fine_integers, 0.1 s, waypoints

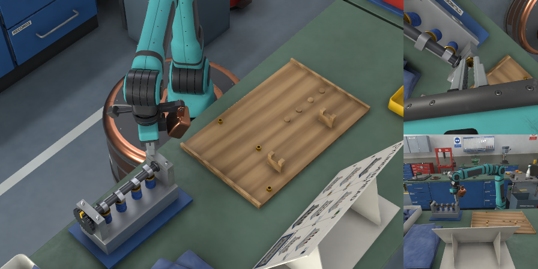R 267 -622 169, 0 0 -100, -53 85 0, 12. Camera 888 -1549 1533, -29 57 -77, 90 43 -2
26678,-62243,16919,8713,-30162,-36,1247

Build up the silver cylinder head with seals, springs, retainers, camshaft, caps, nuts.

26653,-62188,16968,-1579,-31353,-59,46
